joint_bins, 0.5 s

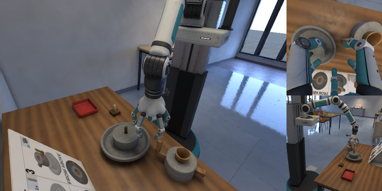R joints -11 65 78 1 37 -19, 663 123 897, 0 0 -100, 86 50 0, 91, tips 0 -58 146, 48 -15 146, 29 41 147, -30 42 147, -48 -16 147. Torso joints 869. Base. Camera 1055 334 1297, -73 -47 -50, -57 82 7

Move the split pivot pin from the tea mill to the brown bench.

159 130 124 128 131 128 82 128 141 128 115 132 128 120 117 128 136 117 128 141 133 128 128 128 128 128
